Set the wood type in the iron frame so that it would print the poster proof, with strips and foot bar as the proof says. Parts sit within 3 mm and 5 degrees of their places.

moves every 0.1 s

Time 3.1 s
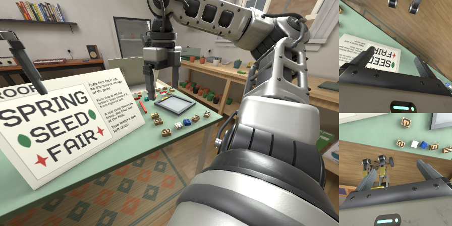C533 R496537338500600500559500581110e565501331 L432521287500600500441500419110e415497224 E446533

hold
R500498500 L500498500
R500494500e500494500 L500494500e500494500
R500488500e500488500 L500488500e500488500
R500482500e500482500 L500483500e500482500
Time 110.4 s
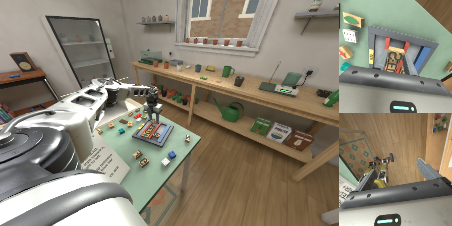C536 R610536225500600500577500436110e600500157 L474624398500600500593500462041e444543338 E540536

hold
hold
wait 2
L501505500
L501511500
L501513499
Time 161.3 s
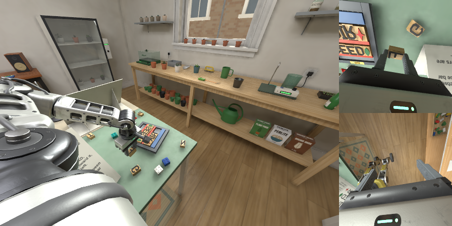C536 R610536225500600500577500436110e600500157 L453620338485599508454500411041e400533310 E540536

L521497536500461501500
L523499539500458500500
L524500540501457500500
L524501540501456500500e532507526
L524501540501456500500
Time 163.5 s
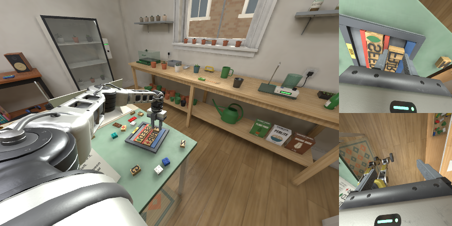C536 R610536225500600500577500436110e600500157 L479628381494598484592500462041e441548336 E540536

L498509496
L498506496
L499503497
L499502499
hold
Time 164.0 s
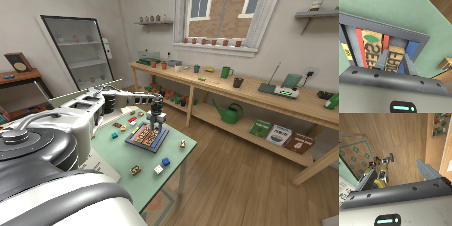C536 R610536225500600500577500436110e600500157 L478631380494598484592500462041e440549336 E540536

L500500500
hold
hold
L500500500500500500515
L500500500500500500504
L500499500
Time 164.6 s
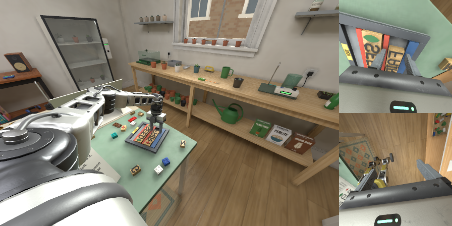C536 R610536225500600500577500436110e600500157 L478631380494598484592500462045e440549336 E540536

L500496500
L499491500
L496485501500502500500
L492482502500504500500
L483482504501509499500
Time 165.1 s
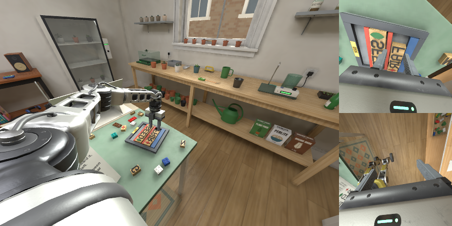C536 R610536225500600500577500436110e600500157 L476625380493599484591500459045e438546336 E540536

L472484506502514499505
L461489509503520498500
L454495510503524498500
L449499510503526497500
L448500510503527497500
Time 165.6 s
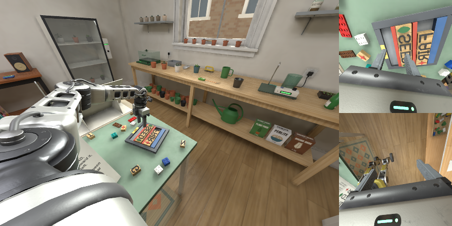C536 R610536225500600500577500436110e600500157 L453620385493599493566500425050e424542331 E540536

L448500511503528496500
L450501511502527496505
L452501511502526496500
L455503510502525496500
L462506507501520497500
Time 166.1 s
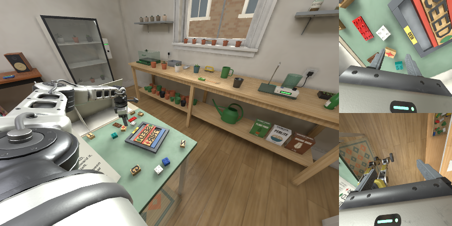C536 R610536225500600500577500436110e600500157 L427621390498600499525500403055e415540325 E540536

L472510505501515498500
L484513504501509499500
L492514502500505500503
L498511500500502500500
L499507500500500500496
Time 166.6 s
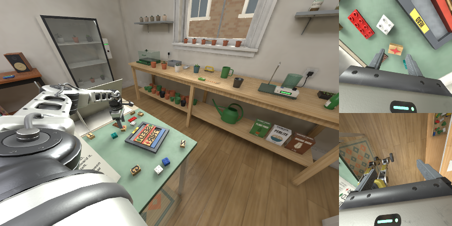C536 R610536225500600500577500436110e600500157 L421627391500600500513500401058e416543325 E540536

L500504500
L501502500500500500500
hold
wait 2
L500505500500501500497
L500511500500502500500
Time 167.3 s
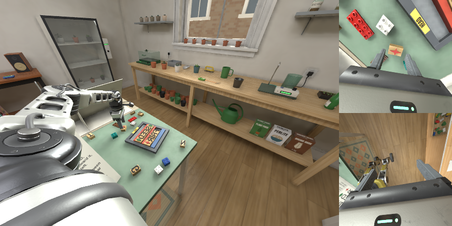C536 R610536225500600500577500436110e600500157 L421629391500600500513500401052e417544326 E540536

L500513500
L500511500
L500509500
L500506500e504500502
L500504500
